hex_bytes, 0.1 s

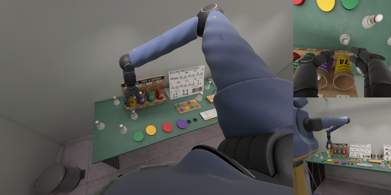R -108 634 501, -1 100 0, -95 0 -30, 45, tips 0 -34 177, 15 33 178, -15 33 179. Base. Camera 815, 0 75 66, 100 0 0

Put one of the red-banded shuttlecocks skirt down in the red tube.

82F8328C3800800800B4F800800800800800800800800800800800800
